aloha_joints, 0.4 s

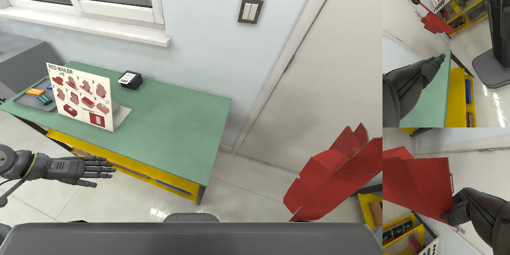R joints 72 113 -73 122 58 -73 -7, 319 -591 1112, -25 -69 -68, 92 4 -38, 0, tips 13 33 104, 17 42 105, 3 43 105, -10 41 100, -22 40 92. L joints 68 113 -91 136 113 -51 -68, 248 332 994, -2 7 -100, -24 97 7, 25, tips 47 -87 62, 23 -120 81, 4 -129 86, -15 -121 82, -33 -103 72. Torso joints 793. Base. Head 0 54. Camera 124 -1 1453, 58 0 -81, 0 -100 0
[1.181, 1.977, -1.593, 2.379, 1.967, -0.898, -1.191, 0.31, 0.047, -0.087, 0.062, 0.023, -0.120, 0.081, 0.004, -0.129, 0.086, -0.015, -0.121, 0.082, -0.033, -0.103, 0.072, 1.259, 1.967, -1.275, 2.128, 1.012, -1.265, -0.126, 0.00, 0.013, 0.033, 0.104, 0.017, 0.042, 0.105, 0.003, 0.043, 0.105, -0.010, 0.041, 0.100, -0.022, 0.040, 0.092, 0.793, 0.000, 0.000, 0.000, -0.001, 0.949]

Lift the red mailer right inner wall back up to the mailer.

[1.182, 1.999, -1.604, 2.368, 1.982, -0.901, -1.224, 0.31, 0.047, -0.088, 0.062, 0.022, -0.121, 0.081, 0.004, -0.130, 0.085, -0.015, -0.121, 0.082, -0.033, -0.103, 0.072, 1.197, 2.018, -1.094, 2.186, 1.109, -1.230, -0.114, 0.00, 0.015, 0.064, 0.086, 0.016, 0.019, 0.091, 0.003, 0.041, 0.104, -0.009, 0.036, 0.097, -0.022, 0.040, 0.091, 0.794, 0.000, 0.000, 0.000, -0.003, 0.948]
